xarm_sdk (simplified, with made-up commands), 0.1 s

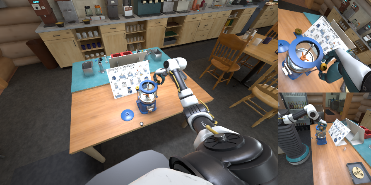R 551 -431 288, 0 -1 -100, 94 35 0, 35, tips 15 22 124, 24 71 126, 6 72 125, -10 40 66, -22 39 60. Base. Head -25 48. Camera 63 -39 839, 61 -28 -74, -42 -91 0
arm.set_servo_cartesian([551.4, -431.3, 288.0, -179.8, 0.3, 110.2])
arm.set_gripper_position(309)
arm.move_thumb(14.8, 21.7, 124.2)
arm.move_index(24.2, 71.5, 125.5)
arm.move_middle(6.3, 71.6, 125.1)
arm.move_ring(-9.9, 40.3, 66.0)
arm.move_little(-21.6, 38.8, 59.7)
base.move(0.0, 0.0, 0.0)
head.move(-24.9, 48.0)

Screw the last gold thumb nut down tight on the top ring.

arm.set_servo_cartesian([552.3, -431.8, 288.9, -180.1, -0.1, 132.7])
arm.set_gripper_position(311)
arm.move_thumb(15.0, 21.7, 124.2)
arm.move_index(24.3, 72.1, 125.6)
arm.move_middle(6.3, 71.5, 125.1)
arm.move_ring(-9.9, 40.4, 65.4)
arm.move_little(-21.5, 39.0, 59.5)
base.move(0.0, -0.1, 0.0)
head.move(-24.8, 48.1)
